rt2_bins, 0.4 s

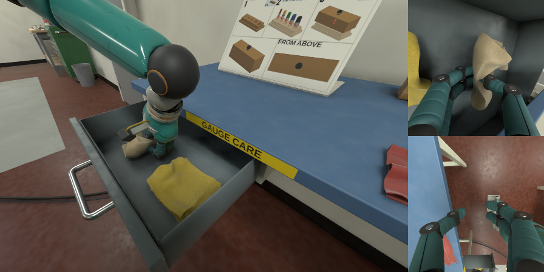R 273 -402 984, 1 0 -100, -100 0 -1, 36, tips 0 -27 146, 12 26 146, -12 26 147. L 301 386 775, 0 54 -84, 0 84 54, 0, tips 0 11 145, 12 -7 145, -12 -6 146. Base. Head 46 36. Camera 168 63 1031, 57 58 -58, 72 -70 0

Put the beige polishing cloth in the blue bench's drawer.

0 128 128 128 128 128 128 181 128 128 128 128 128 128 128 128 128 128 128 128 128 128 128 181 128 153 135 128 107 133 128 105 133 128 128 128 128 128
